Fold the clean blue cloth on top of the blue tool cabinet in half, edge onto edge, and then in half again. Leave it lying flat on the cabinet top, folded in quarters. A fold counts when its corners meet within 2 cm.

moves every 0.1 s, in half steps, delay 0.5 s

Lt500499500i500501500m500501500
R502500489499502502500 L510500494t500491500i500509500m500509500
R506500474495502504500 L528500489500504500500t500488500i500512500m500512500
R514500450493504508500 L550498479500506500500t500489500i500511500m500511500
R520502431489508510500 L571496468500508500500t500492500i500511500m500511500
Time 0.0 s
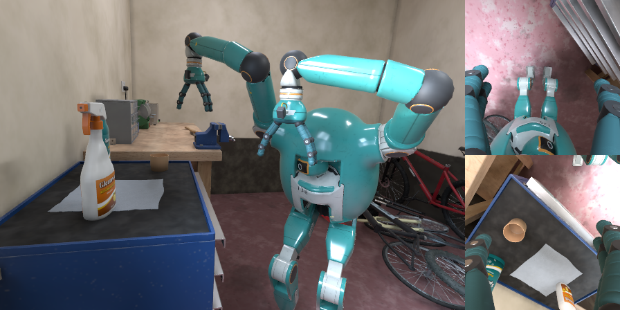C512 R466505511500600500585500448126t500425646i512574647m488574647e520471466 L541532426500600501415500552126t500575645i512426647m488426647e610487398

R523502414488510512500 L585496460500510500500t500494500i500511500m500511500
R526502406486510512500 L593498458501510498500t500494500i500511500m500511500
R526504402485510514500 L596498457501510498500t500494500i500511500m500511500e601510483
R526504402485510514500e569536474 L598496456501510498500t500493500i500511500m500511500e605508493
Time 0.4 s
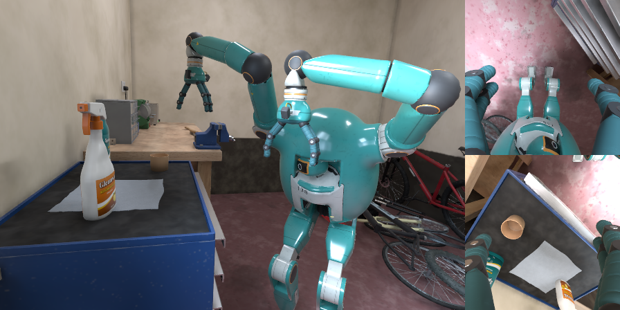C512 R467505505497600497584501446126t500425646i512574647m488574647e523473463 L547532424500600500416500554109t500564646i512438647m488438647e615488396

R525502403485510514500e578524486 L597496458500510500500t500492500i500511500m500511500
R526502402485510514500e578526491 L597496458500512500500t500492500i500511500m500511500
R527502400485510514500 L597496455501512498500t500491500i500512500m500512500
R525504400485510514500 L597496455499510497500t500491500i500512500m500512500
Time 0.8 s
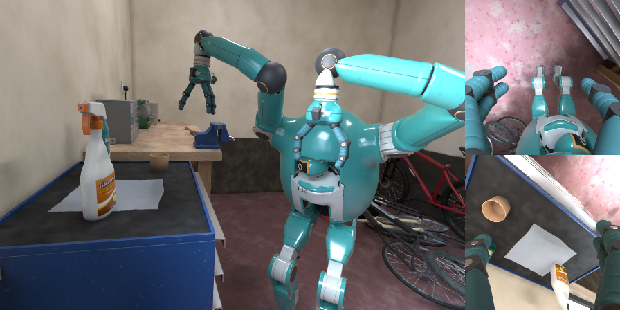C512 R473506482485598487579504439126t500425646i512574647m488574647e535482455 L569531413500600501421499561085t500555646i512453647m488453647e636490391

R525504400485510514500 L590496458499510497500t500491500i500505500m500505500
R526504402485510514500 L583496463501510498500t500489500i500506500m500506500
R526502402485510514500 L567498470500508500500t500488500
R525504400485512514500 L547498479t500499499i500503499m500503499
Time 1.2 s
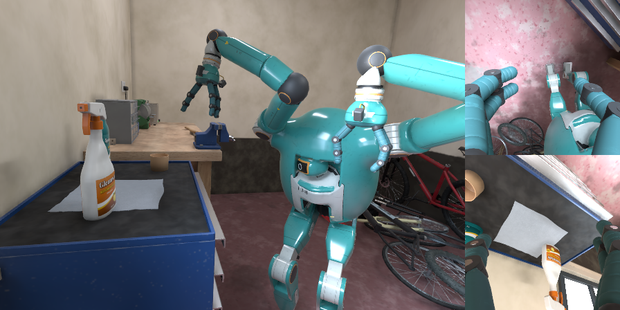C512 R478506461474594478574505433126t500425646i512574647m488574647e551489452 L590530404500600501426499568061t500545646i512466647m488466647e658494392

R523504402483512513500e525560494 L525500489499502497500t500493498i500507498m500507498
R523502402483510513500e496584484 L509500496t500495500i500501500m500501500e503500502
R525504400485510514500e478594482 L501500498500500500500t500494499i500503500m500503500e502496504
R525508400486510515500e481584489 L498500499t500490498i500506499m500506499
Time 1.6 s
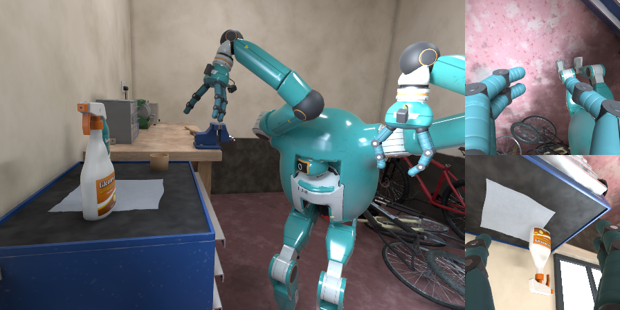C512 R483506442463589471569505427126t500425646i512574647m488574647e562501450 L605530397500600501431499572043t500533646i512473647m488473647e676497397

R525506408486508512500e489564496 Lt500499500i500498500m500498500
R521504417487506511500e488542497
R516504435489506510500e489532498
R512502453491504507500e496518500
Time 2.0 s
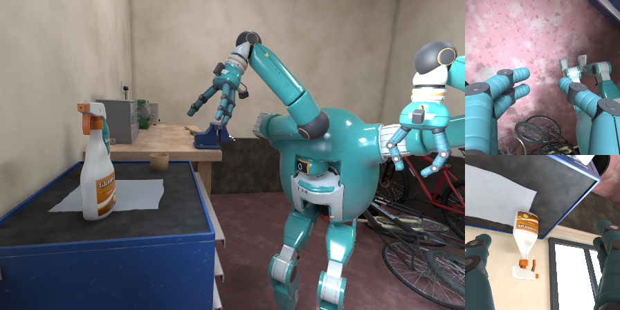C512 R489507417450579465560503420126t500425646i512574647m488574647e563517448 L608530396500600501431500573033t500527645i512477646m488477646e679497399

R506500474493502503500e500508500
Re500504500
hold
hold
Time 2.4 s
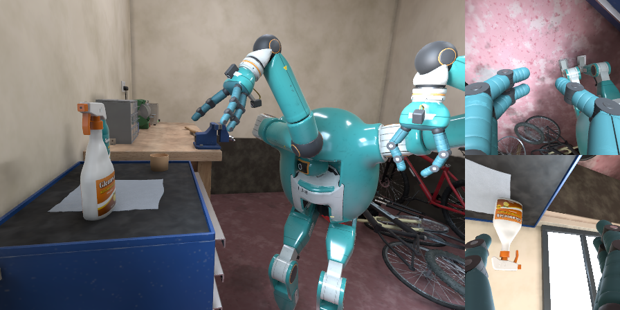C512 R493507402443573462556501417126t500425646i512574647m488574647e561528447 L608530396500600501431500573034t500526645i512475646m488475646e679497399

R499500497
R497502489497498505500
R492500479492496509500
R486502466486496515500e495530501
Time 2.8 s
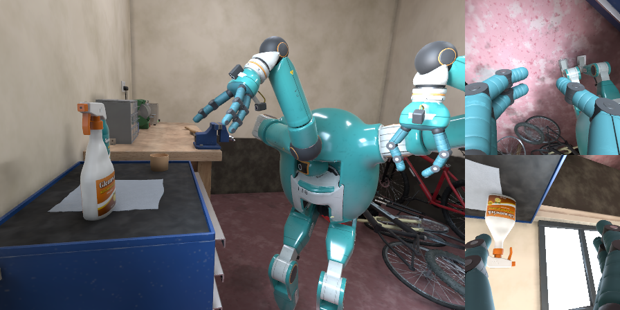C512 R494507399441571461555500417126t500425646i512574647m488574647e560529447 L608530396500600501431500573035t500526645i512474646m488474646e679497399

R481504454483494520500e485546502
R479504446478492524500e473558502
R478502443477492526500e463562504
R478504440477490526500e455564506
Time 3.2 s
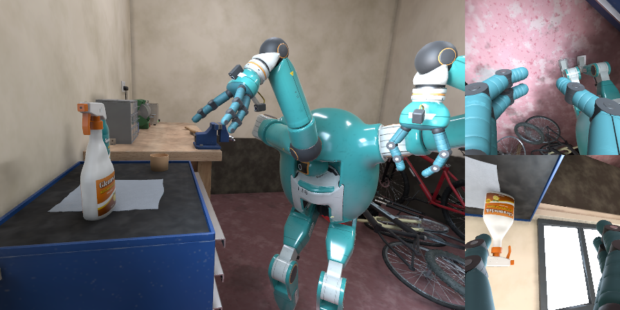C512 R492507395439566457557499418126t500425646i512574647m488574647e561530447 L608530396500600501431500573035t500526645i512474646m488474646e679497399

R476504439477490526500e448562509
R476506439475490527500e442562512
R476504439475490527500e440558515
R476506439477490526500e450544514
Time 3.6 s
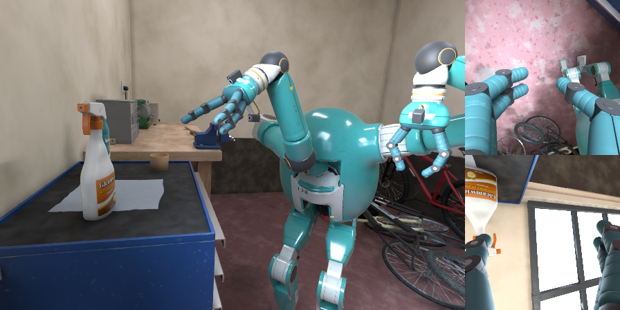C512 R488507385432550446561498420126t500425646i512574647m488574647e555541447 L608530396500600501431500573035t500526645i512474646m488474646e679497399

R476506439477490526500e461536514
R476504439476490528500
R475504441476490528500
R476502446478492524500
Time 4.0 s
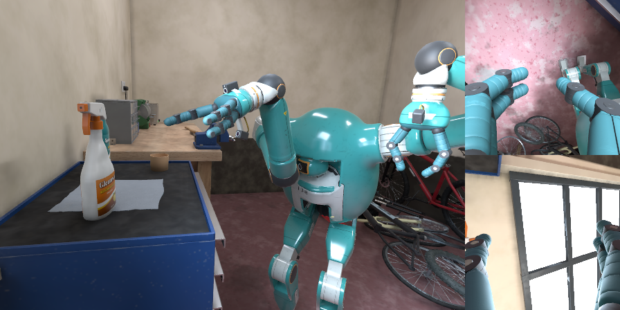C512 R483508371428525435566497425126t500425646i512574647m488574647e543554450 L608530396500600501431500573035t500526645i512474646m488474646e679497399

R479502453480492521500
R487502464485494517500
R491502476491496511500
hold
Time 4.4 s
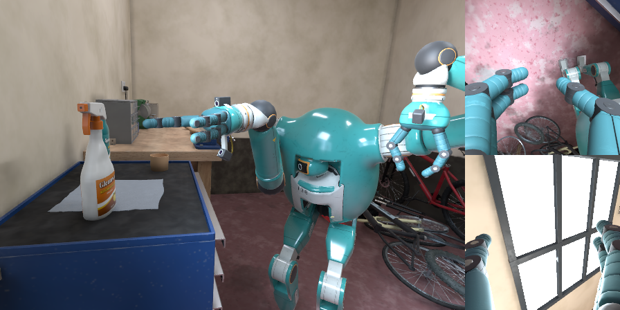C512 R477508356431497428572499431126t500425646i512574647m488574647e535559452 L608530396500600501431500573035t500526645i512474646m488474646e679497399

hold
R500500500
hold
hold
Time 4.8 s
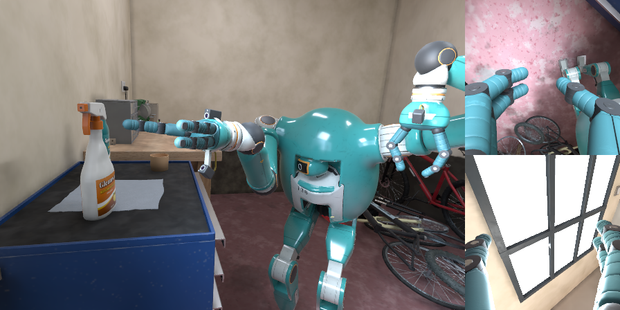C512 R475508349434484426575500433126t500425646i512574647m488574647e531559452 L608530396500600501431500573035t500526645i512474646m488474646e679497399

R502488501499500506500
R505460503499502521500
R509424508502504539500
R519388511503508558500
R535358516504512579500
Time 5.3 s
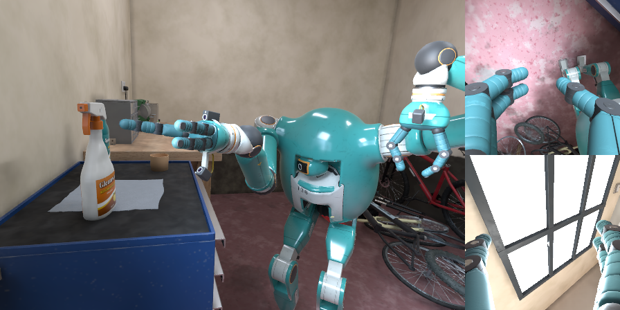C512 R475508349435483426575500434126t500425646i512574647m488574647e530559452 L608530396500600501431500573035t500526645i512474646m488474646e679497399

R558340520505518596500
R580340522509524610500
R602352521511532623500e432446504
R618378517512538633500e424440510
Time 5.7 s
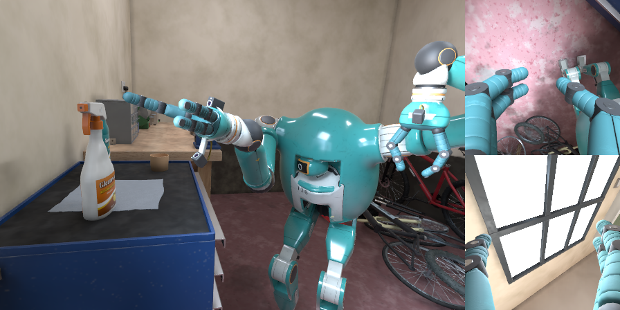C512 R477492350439466428570521431126t500425646i512574647m488574647e526556452 L608530396500600501431500573035t500526645i512474646m488474646e679497399

R621414507514544636500e425436516
R611458497515550639500e427434521
R588498485517554639500
R552534475519556632500
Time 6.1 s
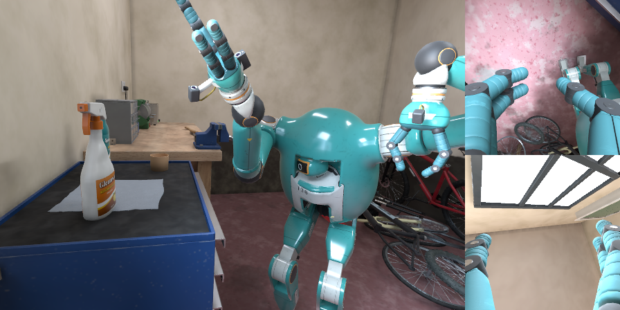C512 R498454356475429434509566425126t500425646i512574647m488574647e515546451 L608530396500600501431500573035t500526645i512474646m488474646e679497399

R515556472520556626500e434434540
R474568473521554617500e445442537
R448570478523550602500e453452540
R428564485522544588500e460452536
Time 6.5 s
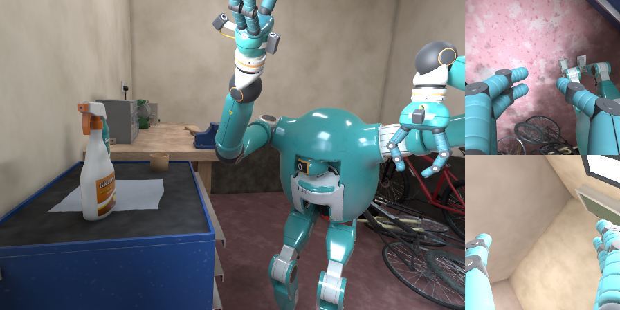C512 R519447354517432428431544443126t500425646i512574647m488574647e500532455 L608530396500600501431500573035t500526645i512474646m488474646e679497399

R422554491520538572500e468460534
R429542497517530554500e475472530
R446528500512520538500e484478519
R468514502507512520500e491490511
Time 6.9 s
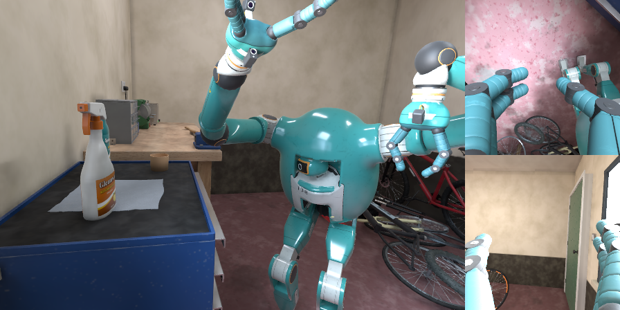C512 R514463347527470408407465484126t500425646i512574647m488574647e488520464 L608530396500600501431500573035t500526645i512474646m488474646e679497399

R488504500e496494507
Re500496500
R500498500
hold
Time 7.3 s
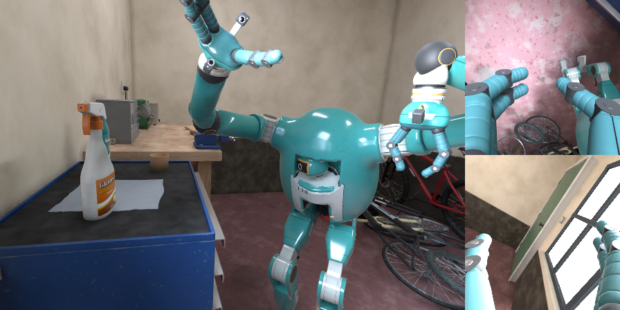C512 R500472347515488402424435496126t500425646i512574647m488574647e482514470 L608530396500600501431500573035t500526645i512474646m488474646e679497399

R499504502502500501500
R497508505506500506500
R493516512510500511500
R486528520517502515500
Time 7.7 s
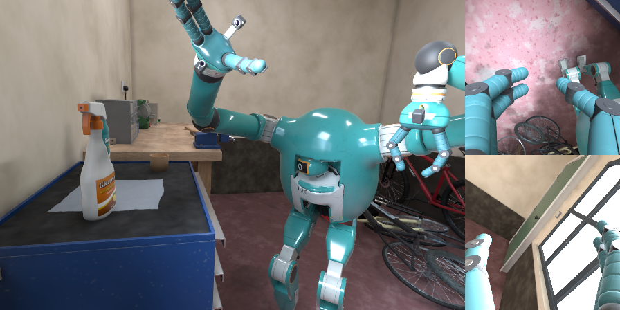C512 R499472347514488402425434497126t500425646i512574647m488574647e481513470 L608530396500600501431500573035t500526645i512474646m488474646e679497399

R480536525524502519500
R478540529526502523500
R478542529528502524500
R476544528530502525500
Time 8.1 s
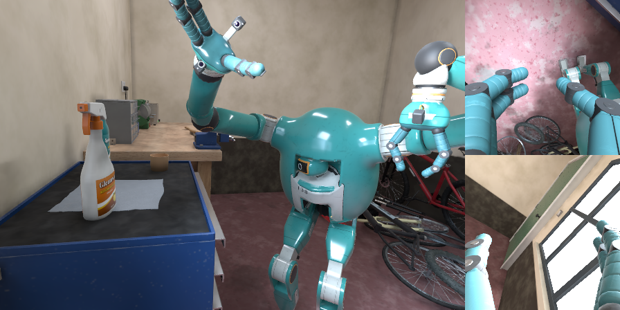C512 R498474348514493401428431494126t500425646i512574647m488574647e480512472 L608530396500600501431500573035t500526645i512474646m488474646e679497399

R477546531529502526500
R477546531527502525500
R475544530528504524500
R476544528530504525500
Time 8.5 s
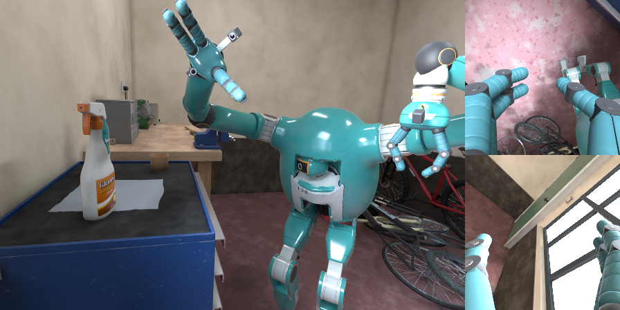C512 R493483353512513402439423483126t500425646i512574647m488574647e476509477 L608530396500600501431500573035t500526645i512474646m488474646e679497399

R478544529530502525500
R478546529530502525500
R476546528528504524500
R476546528528504524500e502482504
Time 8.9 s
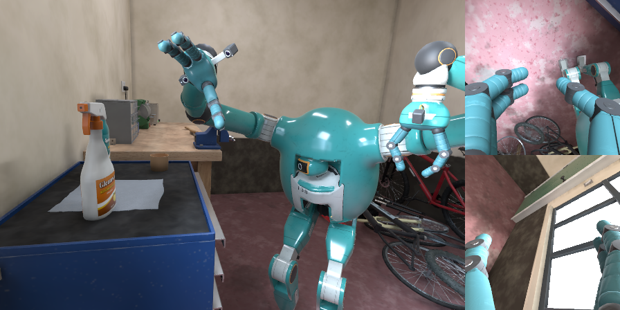C512 R488494360505534406454418467126t500425646i512574647m488574647e474506481 L608530396500600501431500573035t500526645i512474646m488474646e679497399

R476546528530502525500
R478544529530502525500
R479546527528504524500
R478544529527504525500
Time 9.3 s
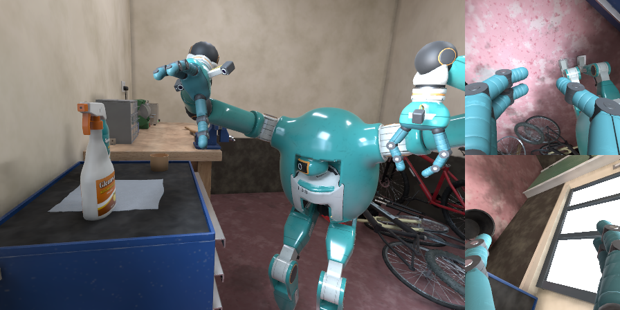C512 R483504366495553416468419451126t500425646i512574647m488574647e474504483 L608530396500600501431500573035t500526645i512474646m488474646e679497399

R476540528529502526500
R475536530530502525500
R475532530528504524500
R475528530528504524500
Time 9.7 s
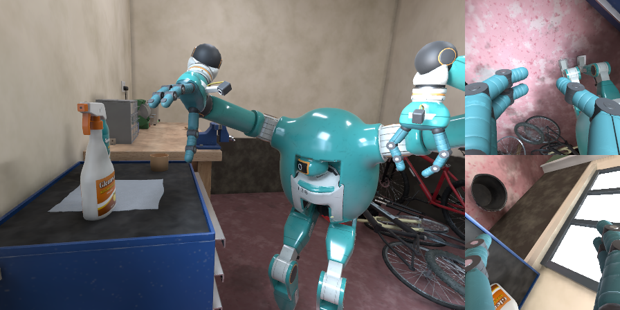C512 R477514373482568429481426435126t500425646i512574647m488574647e474501483 L608530396500600501431500573035t500526645i512474646m488474646e679497399

R475526530530502525500
R474524531530502525500e511488490
R473520533527504525500e510486492
R472514532527504525500e510490492
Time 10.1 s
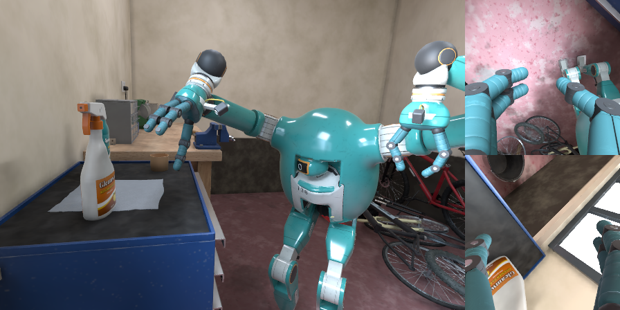C512 R471522379467576444492439421126t500425646i512574647m488574647e476500482 L608530396500600501431500573035t500526645i512474646m488474646e679497399

R472512532530502525500e511492490
R472508532530502525500
R471508534528504524500
R471508534527504525500
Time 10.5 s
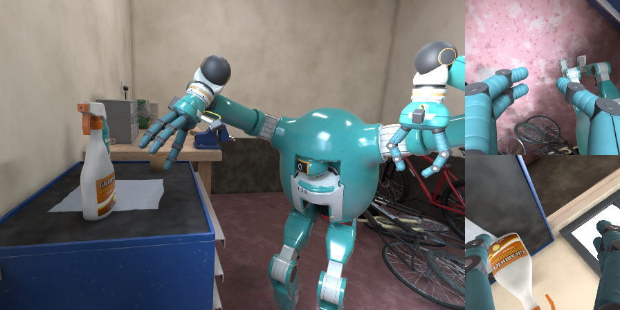C512 R465528388449578463501458409126t500425646i512574647m488574647e477498481 L608530396500600501431500573035t500526645i512474646m488474646e679497399

R472506532527504525500
R474506531526502523500
R476504528524502519500
R482504519517502515500
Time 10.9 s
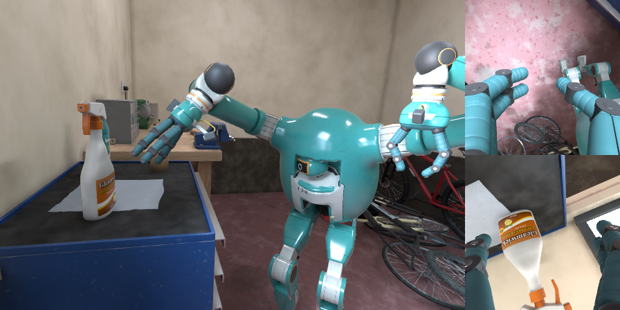C512 R459529394436574479505476403126t500425646i512574647m488574647e479497479 L608530396500600501431500573035t500526645i512474646m488474646e679497399

R488502512510502511500
R496502507
hold
hold
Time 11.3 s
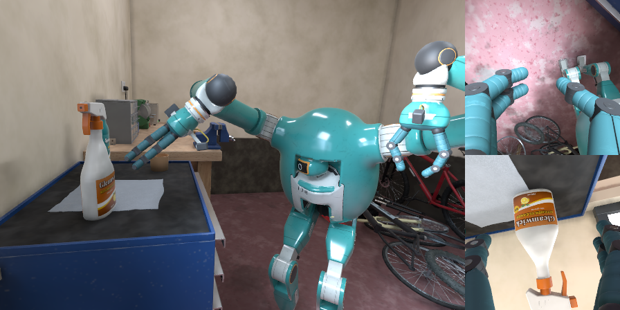C512 R453531401424565493505496400126t500425646i512574647m488574647e480497478 L608530396500600501431500573035t500526645i512474646m488474646e679497399

R496502500
R485510498501500503500
R470520499501500505500
R450532498499500509500
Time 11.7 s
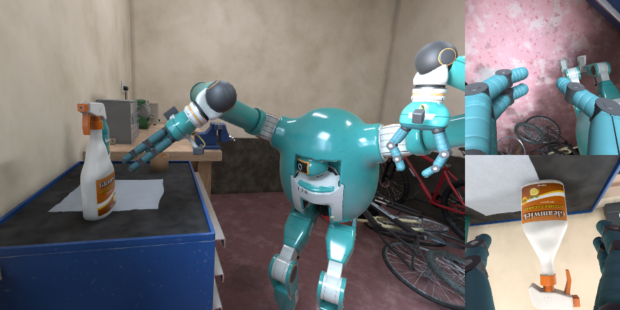C512 R451531403421561497505500400126t500425646i512574647m488574647e480497478 L608530396500600501431500573035t500526645i512474646m488474646e679497399

R435540496497500512500e490520501
R435542496498500511500
R441538497500500507500
R445536498500500504500
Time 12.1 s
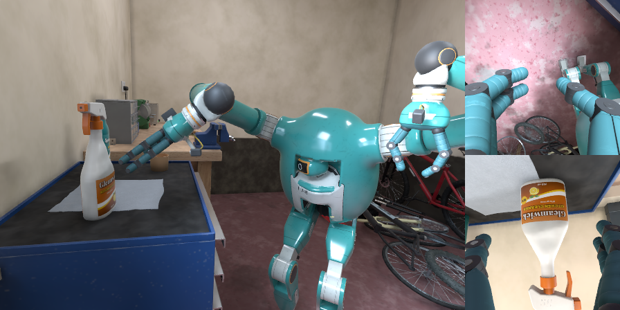C512 R448533403420560497504501400126t500425646i512574647m488574647e479498478 L608530396500600501431500573035t500526645i512474646m488474646e679497399

R450532498
R459526499
R470518499
R485510498
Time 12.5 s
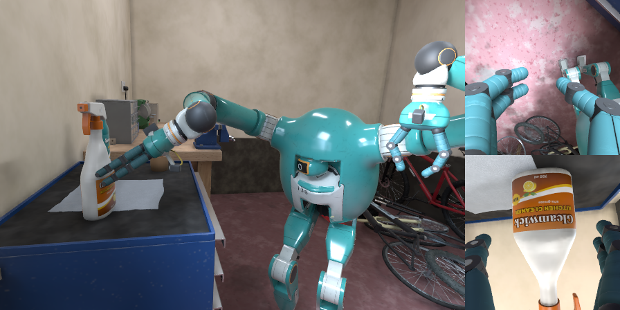C512 R434541402416554497504501400126t500425646i512574647m488574647e477503478 L608530396500600501431500573035t500526645i512474646m488474646e679497399

hold
hold
hold
Rt500508500i500492500m500492500
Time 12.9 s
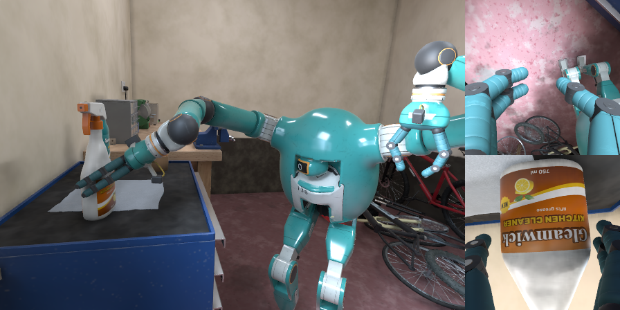C512 R425547401415553497504500400126t500425646i512574647m488574647e477508478 L608530396500600501431500573035t500526645i512474646m488474646e679497399

Rt500512500i500488500m500488500
Rt500511500i500489500m500489500
Rt500508499i500490499m500490499
Rt500507500i500489500m500489500
Rt500506500i500501500m500489500
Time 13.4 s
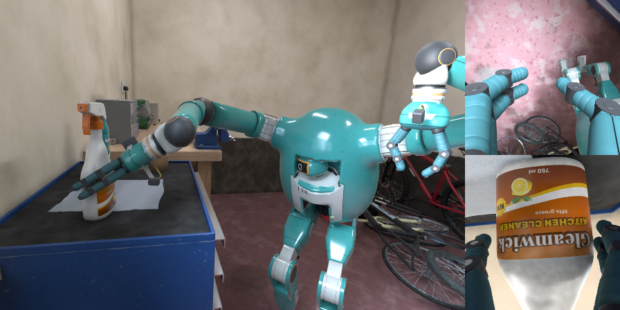C512 R425547401415553497504500400126t500427646i512571647m488571647e476508478 L608530396500600501431500573035t500526645i512474646m488474646e679497399

Rt500506500m500495500
Rt500499500i500495500m500498500
Rt500508502i500487501m500491501
Rt500517502i500481501m500483501
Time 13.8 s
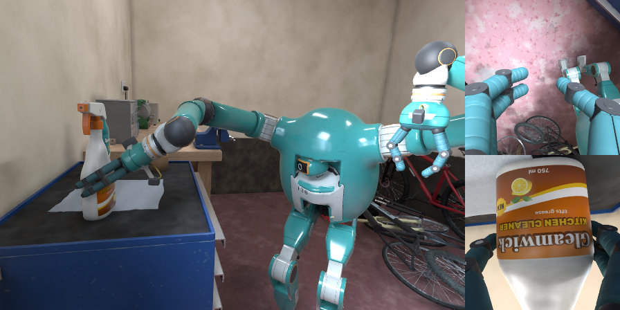C512 R425547401415553497504500400099t500441646i512558646m488556647e476508478 L608530396500600501431500573035t500526645i512474646m488474646e679497399

Rt500522501i500481501m500482500
Rt500524500i500479500m500480499
Rm500481499
hold
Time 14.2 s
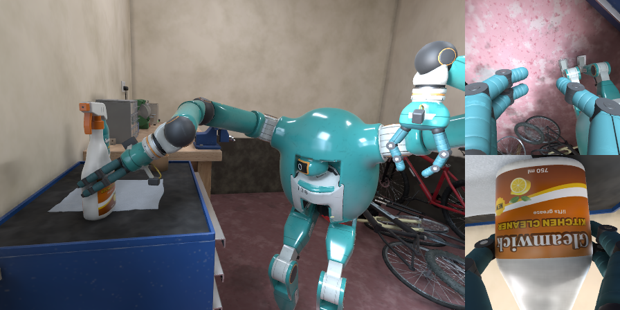C512 R425547401415553497504500400096t500441646i512557647m488553647e476508478 L608530396500600501431500573035t500526645i512474646m488474646e679497399

hold
R501486498
R502474492
R507472472
R513482454
R516494454
R512504468
R505512487
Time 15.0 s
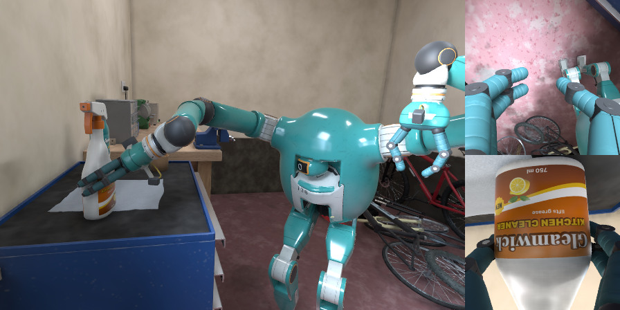C512 R425546401416554497504501400094t500442646i512556647m488551647e477507477 L608530396500600501431500573035t500526645i512474646m488474646e679497399

R502516497
R500508500
hold
hold
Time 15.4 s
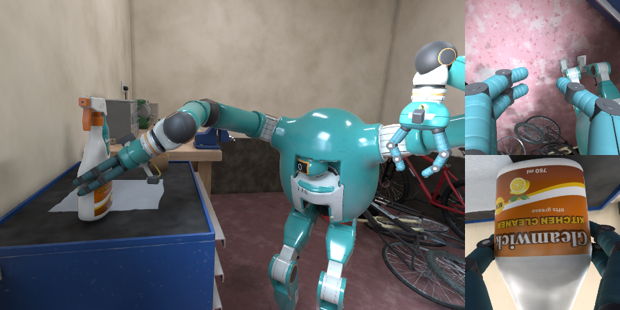C512 R427544393415553497504501400094t500442646i512556647m488551647e484510468 L608530395500600501431500573035t500526645i512474646m488474646e679497399

hold
R502504501t500517501i500484501m500486500
Rt500506500i500495500m500495500
Rt500499500i500501500m500501500
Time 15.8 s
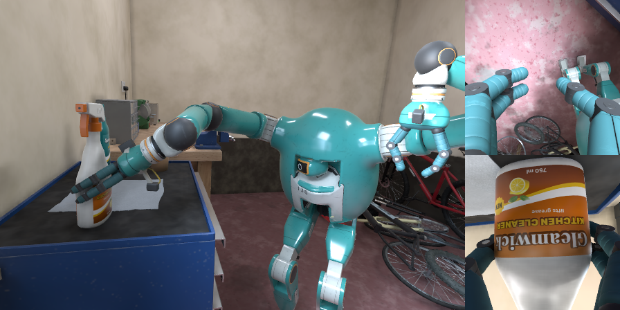C512 R427547392415553497504500400094t500442646i512556647m488551647e484511468 L608530396500600501431500573035t500526645i512474646m488474646e679497399

R500502500t500498500i500502500m500502500
R500502500t500497500i500503500m500503500
Rt500497500i500504500m500503500
Rt500490500i500511500m500515500
Rt500489500i500511500m500517500
Rm500512500
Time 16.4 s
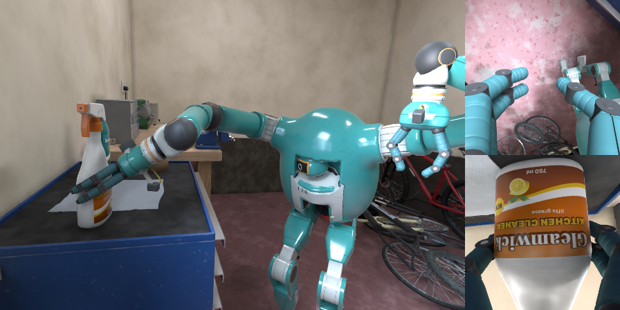C512 R427547392415553497504500400098t500440646i512558647m488553647e484511468 L608530396500600501431500573035t500526645i512474646m488474646e679497399

Rt500498500
hold
Rm500499500
hold
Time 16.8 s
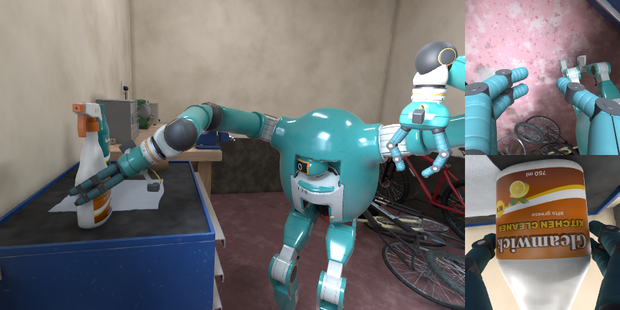C512 R427547392415553497504500400123t500429646i512570647m488570647e484511468 L608530396500600501431500573035t500526645i512474646m488474646e679497399

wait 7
R503498499
R516490500
R532480501
R547470503e504468505
R559464503
R566458502
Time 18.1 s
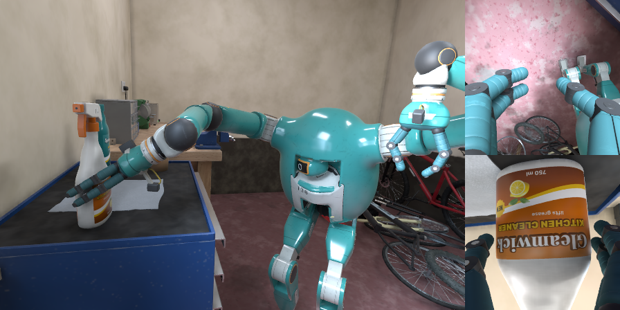C512 R427547392415553497504500400125t500428646i512571647m488570647e484511468 L608530396500600501431500573035t500526645i512474646m488474646e679497399

R568458503
R564462510500500496500
R557466522502498489500
R533482543503498479500
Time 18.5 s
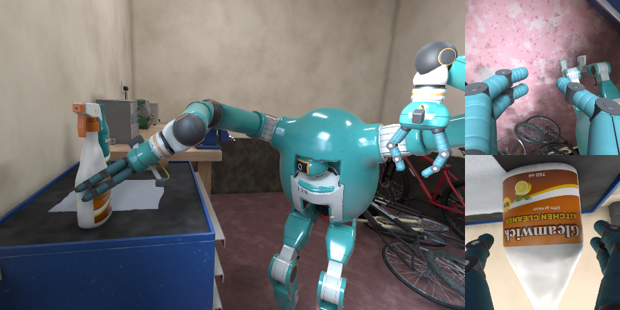C512 R435543392415553496504500400125t500428646i512571647m488570647e485506469 L608530396500600501431500573035t500526645i512474646m488474646e679497399

R509500559504496470500
R491514569504496465500
R486518571505496464500
R486518571505496464500e457498572
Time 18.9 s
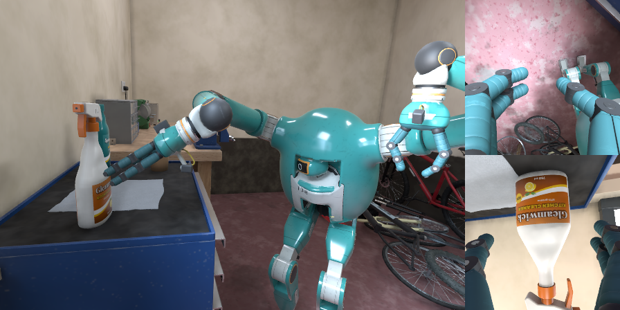C512 R450533395417556496505500400125t500428646i512571647m488570647e485500471 L608530396500600501431500573035t500526645i512474646m488474646e679497399

R487518569504496463500e462500571
R484518570504496463500e466504573
R482520569505496464500e471508569
R477520566505496464500e475510565
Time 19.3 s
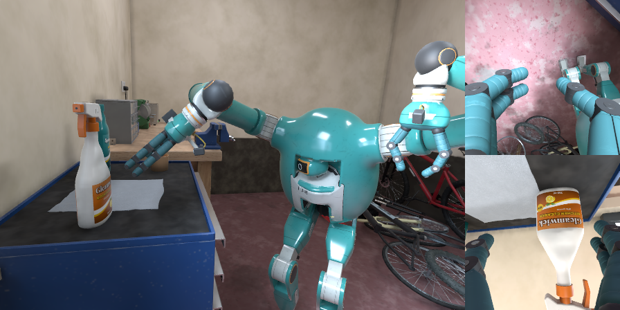C512 R451535407430571495508501400125t500428646i512571647m488570647e475498484 L608530396500600501431500573035t500526645i512474646m488474646e679497399

R469524563504496463500e480512558
R454528557503496464500
R441532548504496465500
R425538537504496465500
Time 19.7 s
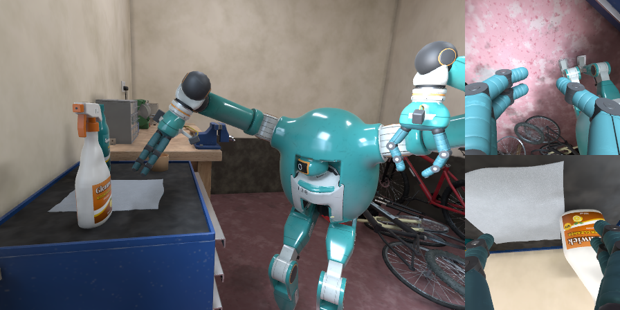C512 R448539422452588496512502401125t500428646i512571647m488570647e467499500 L608530396500600501431500573035t500526645i512474646m488474646e679497399

R415542526502496469500
R429544518502496478500
R451546512502498485500
R474544505
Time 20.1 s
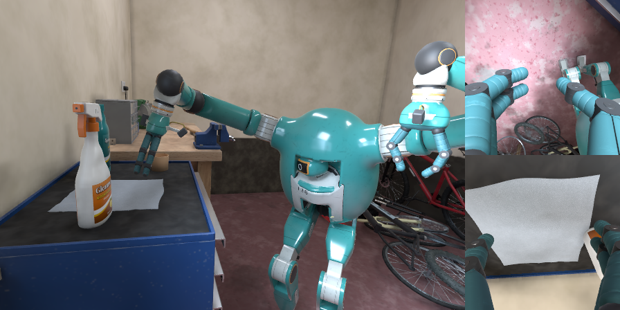C512 R441545435477597497516501401125t500428646i512571647m488570647e464502510 L608530396500600501431500573035t500526645i512474646m488474646e679497399

R490542501501500498500
R500534500
R500526500
R500516500
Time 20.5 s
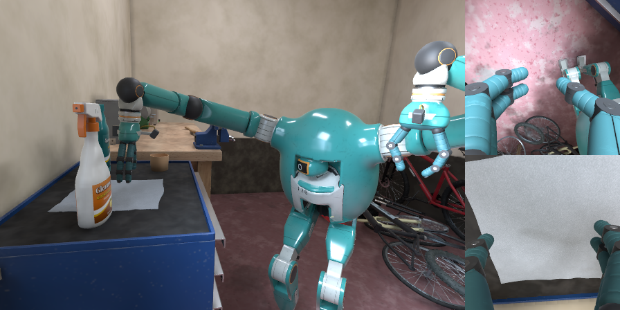C512 R426554440498600499519500402125t500428646i512571647m488570647e463508504 L608530396500600501431500573035t500526645i512474646m488474646e679497399

hold
R500500500
hold
hold
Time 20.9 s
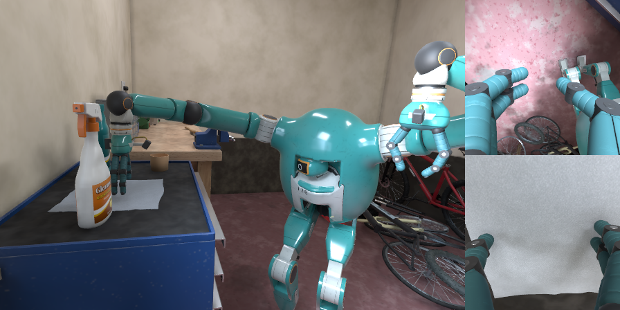C512 R424563441500600500519500402125t500428646i512571647m488570647e463512504 L608530396500600501431500573035t500526645i512474646m488474646e679497399

R500504500
R500510500
hold
hold
hold
